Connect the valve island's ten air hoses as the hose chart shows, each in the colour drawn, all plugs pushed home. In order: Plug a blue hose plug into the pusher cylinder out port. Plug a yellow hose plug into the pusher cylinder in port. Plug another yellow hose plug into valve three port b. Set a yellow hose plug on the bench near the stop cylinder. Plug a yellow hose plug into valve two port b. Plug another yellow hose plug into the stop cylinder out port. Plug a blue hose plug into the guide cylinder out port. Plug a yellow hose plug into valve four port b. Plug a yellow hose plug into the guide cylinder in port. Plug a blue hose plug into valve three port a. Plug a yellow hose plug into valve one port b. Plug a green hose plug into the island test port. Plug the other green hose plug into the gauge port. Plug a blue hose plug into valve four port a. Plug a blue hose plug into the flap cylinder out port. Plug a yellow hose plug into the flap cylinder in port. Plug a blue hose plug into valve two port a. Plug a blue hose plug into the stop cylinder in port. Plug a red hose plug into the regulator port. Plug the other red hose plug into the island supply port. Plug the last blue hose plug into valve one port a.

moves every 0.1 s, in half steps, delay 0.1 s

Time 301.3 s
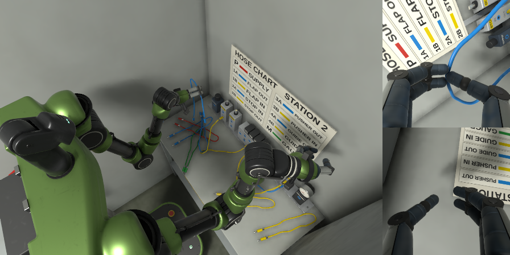C558 R574680327569557545435521573024t500479645i512520647m488520647e505734303 L484726438579535551446579530000t500509629i512494631m488494631e407761374

hold
L503498494498498496500
L511496489495496493500
L524496479490494485500
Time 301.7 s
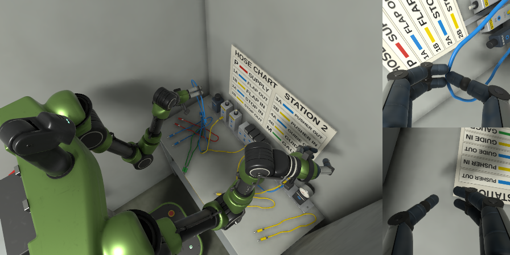C558 R574680327569557545435521573024t500479645i512520647m488520647e505734303 L484726437579534551447580529000t500509629i512495631m488494631e407761374

L533496472487492479500
L540494467483492478500
L544494464481492476500
L546492464479492478500
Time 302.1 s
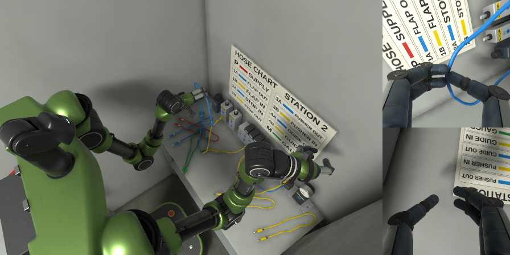C558 R574680327569557545435521573024t500479645i512520647m488520647e505734303 L491725432580529552456587519000t500509629i512495631m488494631e408761372

L546494464477492479500
L546494464477492479500
L544494464477492481500
L544492466475492481500
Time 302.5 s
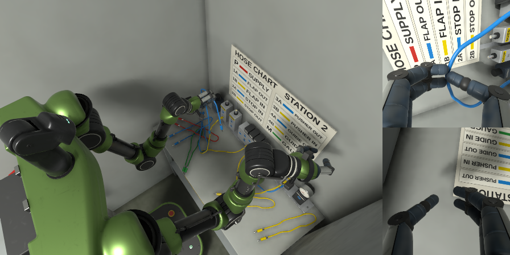C558 R574680327569557545435521573024t500479645i512520647m488520647e505734303 L500724426581526553467594504000t500509629i512495631m488494631e411760372

L544492466476494483500
L544492466474494483500
L544494466474494485500
L538494469476494487500
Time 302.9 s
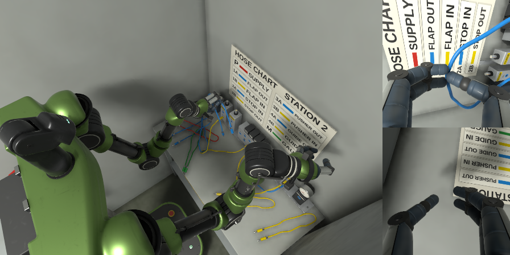C558 R574680327569557545435521573024t500479645i512520647m488520647e505734303 L508723420581525553478597488000t500509629i512495631m488494631e416759371

L533494474481494490500
L524494481485496492500
L516496486489498495500
L507496491
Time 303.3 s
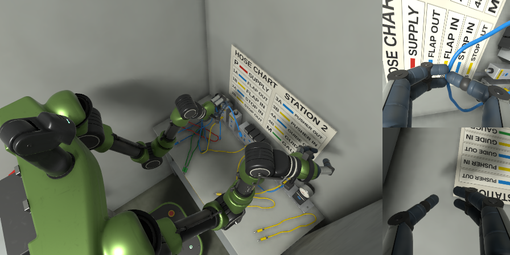C558 R575680327569557545435521573024t500479645i512520647m488520647e505734303 L514722416581527553484596476000t500509629i512495631m488494631e421757371

hold
hold
hold
hold
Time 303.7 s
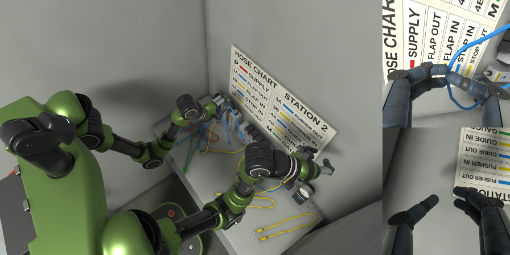C558 R574680327569557545435521573024t500479645i512520647m488520647e505734303 L515722415581527552485595474000t500509629i512495631m488494631e422757371

hold
hold
hold
hold
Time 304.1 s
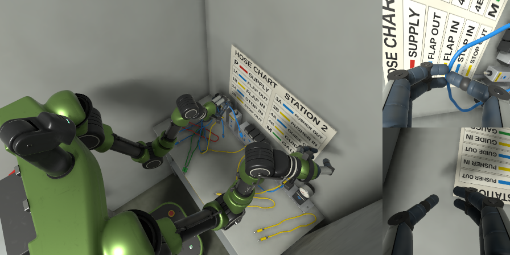C558 R574680327569557545435521573024t500479645i512520647m488520647e505734303 L515722415581527552484595474000t500509629i512495631m488494631e421757371

hold
hold
hold
hold
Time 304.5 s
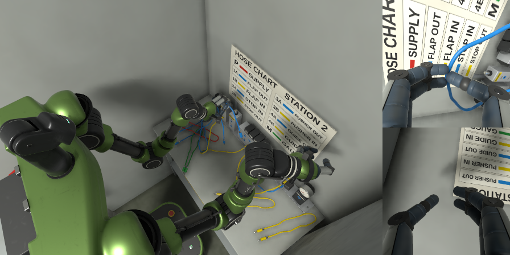C558 R574680327569557545435521573024t500479645i512520647m488520647e505734303 L515722415581527552484595474000t500509629i512495631m488494631e421757371

hold
hold
hold
hold
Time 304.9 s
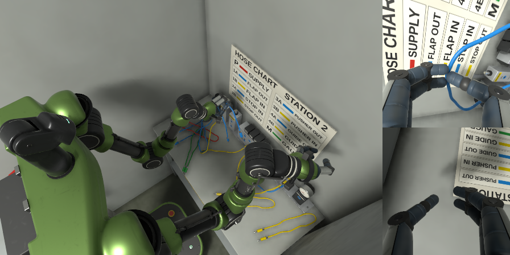C558 R574680327569557545435521573024t500479645i512520647m488520647e505734303 L515722415581527552484595474000t500509629i512495631m488494631e421757371

hold
hold
hold
hold
